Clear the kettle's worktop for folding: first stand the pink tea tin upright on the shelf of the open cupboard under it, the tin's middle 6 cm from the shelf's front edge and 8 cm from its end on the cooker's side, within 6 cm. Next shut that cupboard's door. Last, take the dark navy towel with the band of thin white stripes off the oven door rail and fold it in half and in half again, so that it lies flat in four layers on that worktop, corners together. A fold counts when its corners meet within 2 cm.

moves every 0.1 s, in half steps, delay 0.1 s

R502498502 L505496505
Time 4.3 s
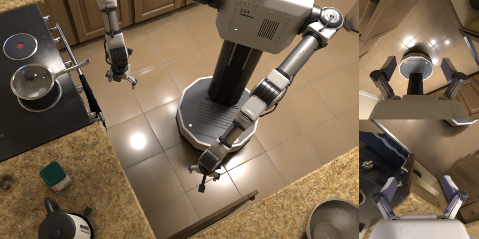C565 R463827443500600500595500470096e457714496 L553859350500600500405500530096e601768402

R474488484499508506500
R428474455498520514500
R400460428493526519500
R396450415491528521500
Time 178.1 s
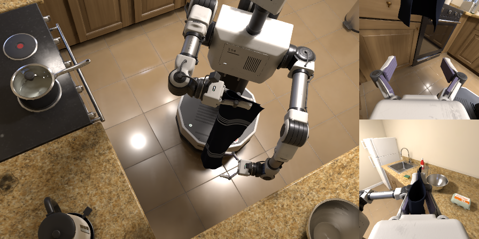C565 R569727370595500470470500405002e539728464 L580887372402511519517483597096e638805380

hold
hold
hold
hold
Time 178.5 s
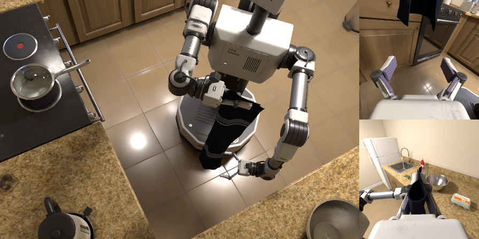C565 R569727370595500470470500405002e539728463 L580887372402511519517483597096e638805380

hold
hold
hold
hold
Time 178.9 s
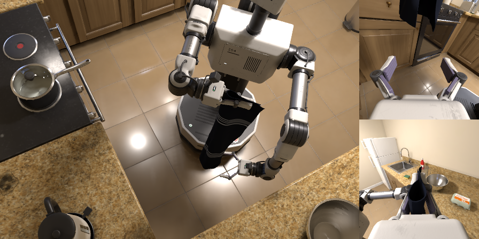C565 R569727370595500470470500405002e539728464 L580887372402511519517483597096e638805380

hold
hold
hold
hold
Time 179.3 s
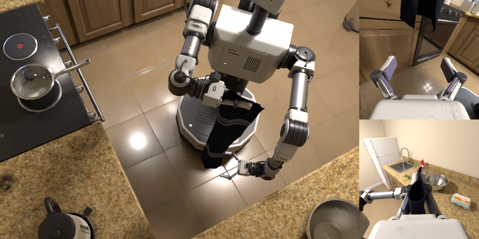C565 R569727370595500470470500405002e539728464 L580887372402511519517483597096e638805380

hold
hold
hold
hold
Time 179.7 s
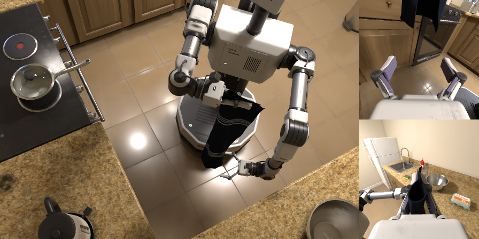C565 R569727370595500470470500405002e539728464 L580887372402511519517483597096e638805380

hold
hold
hold
hold
hold
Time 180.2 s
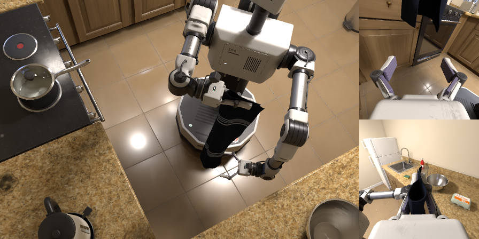C565 R569727370595500470470500405002e539728464 L580887372402511519517483597096e638805380

hold
hold
hold
hold
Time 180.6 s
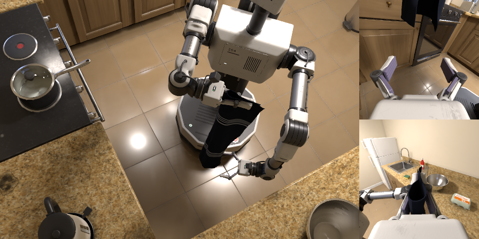C565 R569727370595500470470500405002e539728464 L580887372402511519517483597096e638805380

hold
hold
hold
hold
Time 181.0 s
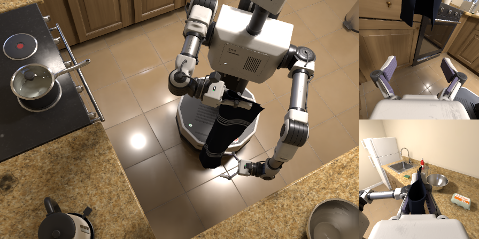C565 R569727370595500470470500405002e539728464 L580887372402511519517483597096e638805380

hold
hold
hold
hold
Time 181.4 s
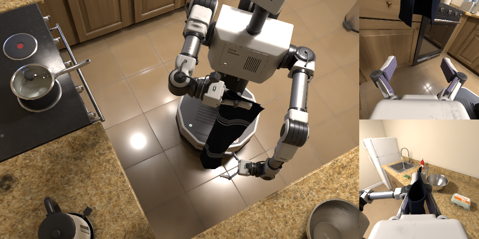C565 R569727370595500470470500405002e539728464 L580887372402511519517483597096e638805380

hold
hold
hold
hold
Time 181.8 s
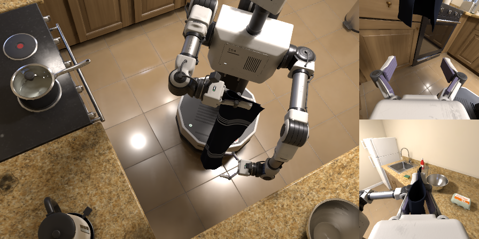C565 R569727370595500470470500405002e539728464 L580887372402511519517483597096e638805380

hold
hold
hold
hold
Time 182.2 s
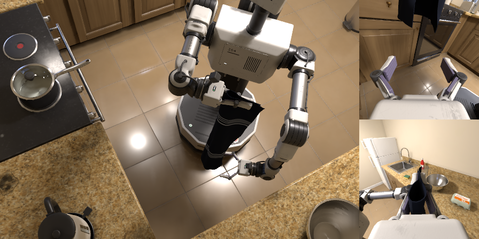C565 R569727370595500470470500405002e539728464 L580887372402511519517483597096e638805380

hold
L488480500501486504500
L476460500503470509500
L470450499503464509500
R499498506 L469450501503464509500
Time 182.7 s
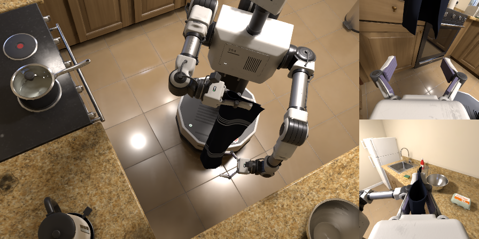C565 R569727370595500470470500405002e539728464 L578883371401508509508482598096e636802381

L470450499503462509500
L470450497501464508500
L470450497497470508500
L470450497493480505500
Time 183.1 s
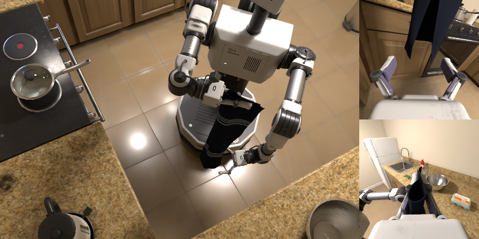C565 R569727370595500470470500405002e539728464 L571873371401503483483480597096e625793386

L470458495491490503500
L471470493492496501500
L471484493492500499500
L471494493494500499500
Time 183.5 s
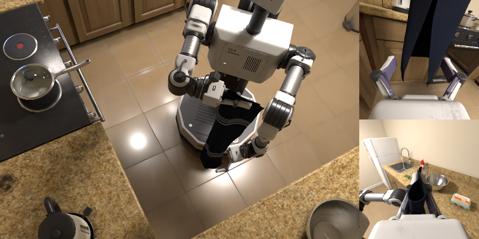C565 R569727370595500470470500405002e539728464 L565865369403500474474485595096e616787392

L482498497496500499500
hold
L502498502
hold
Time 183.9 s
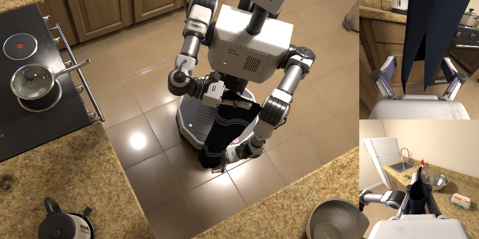C565 R569727370595500470470500405002e539728464 L561864368403500474474488596096e613787394

hold
hold
hold
hold
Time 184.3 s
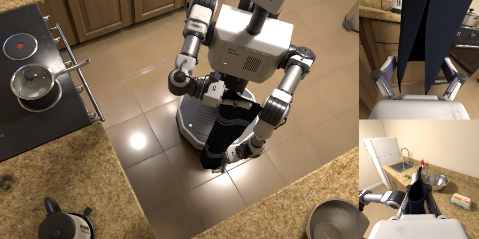C565 R569727370595500470470500405002e539728464 L561864368403500474474488596096e613787394

hold
hold
hold
hold
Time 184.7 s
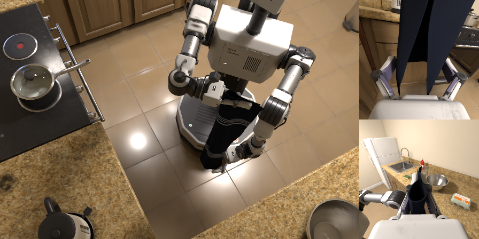C565 R569727370595500470470500405002e539728464 L561865368403500474474488596096e613787394

hold
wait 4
L491498503
L485498504498500500488
L485498504
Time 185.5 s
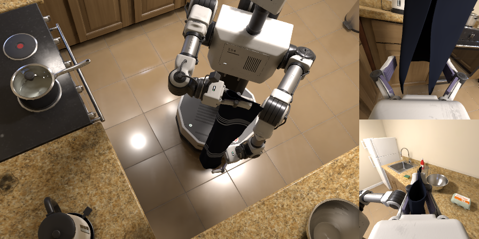C565 R569727370595500470470500405002e539728464 L560865368403500474474488596096e612787395

L490498502496500499500
L494498501
hold
hold
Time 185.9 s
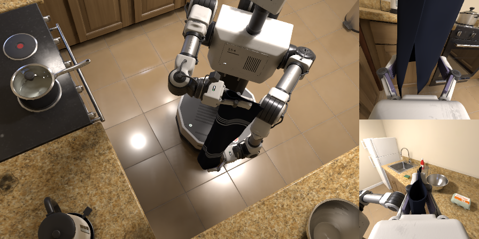C565 R569727370595500470470500405002e539728464 L558864369403500474474490596084e610787396

L502498502500500500482
hold
hold
hold
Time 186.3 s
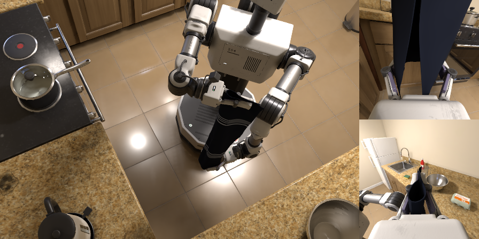C565 R569727370595500470470500405002e539728464 L558864369403500474474490596066e610787396

L502498500500500500482
hold
hold
hold
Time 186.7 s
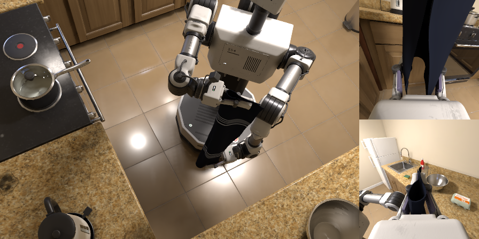C565 R569727370595500470470500405002e539728464 L558864369403500474474490596048e610787396

hold
hold
hold
hold
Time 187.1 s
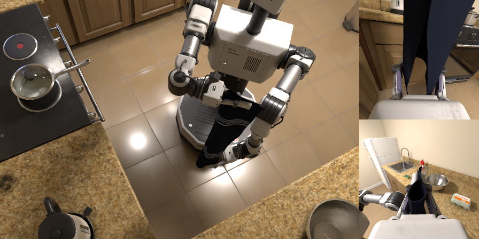C565 R569727370595500470470500405002e539728464 L558864368403500474474490596048e610787396

hold
hold
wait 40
L500498502500500500490
L500498502500500500490
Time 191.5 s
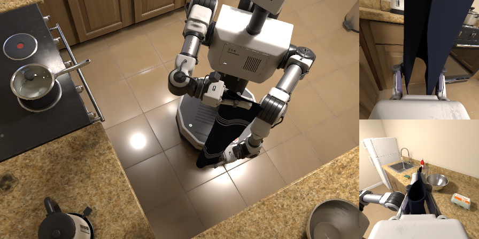C565 R569727370595500470470500405002e539728464 L558864369403500474474490596048e610787396

L502498502500500500490
L502498502500500500495
hold
hold
